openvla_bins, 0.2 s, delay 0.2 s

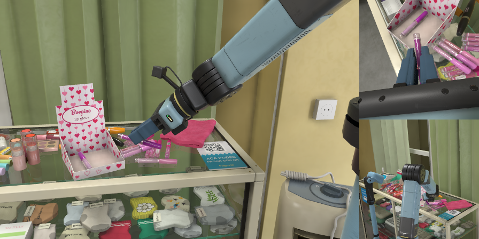R -98 37 681, -79 53 32, 14 -36 92, 11. Camera 1324, 3 -95 -33

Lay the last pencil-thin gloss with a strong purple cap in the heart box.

120 124 127 124 154 141 0
